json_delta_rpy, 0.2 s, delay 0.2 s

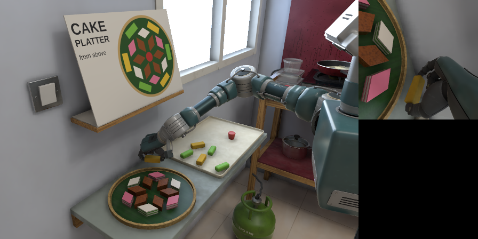R 657 -173 58, 11 -41 -91, 97 26 0, 41, tips 15 10 124, 15 86 125, 6 45 65, -10 41 58, -22 41 52. Base. Camera 238 673 666, 31 -85 -42, -94 -34 1

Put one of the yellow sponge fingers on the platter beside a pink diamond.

{"arm": {"position": {"x": 2.0, "y": 11.8, "z": 0.7}, "rotation": {"roll": -0.1, "pitch": 0.1, "yaw": 7.8}, "grip": 0.26}}
